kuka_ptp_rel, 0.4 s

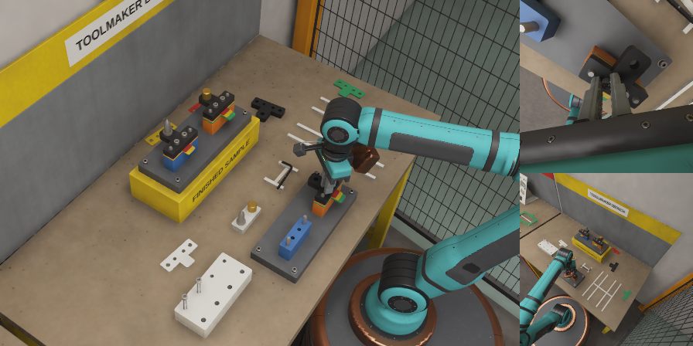R joints -8 -32 125 0 87 147, 331 38 108, 0 0 -100, 65 -76 0, 12. Camera 147 1043 1292, 22 -62 -76, -91 -41 7

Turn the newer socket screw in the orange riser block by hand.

PTP_REL {A1 -0.06, A2 0.00, A3 -0.07, A4 -0.04, A5 0.03, A6 -0.13}
GRIP(27.3)
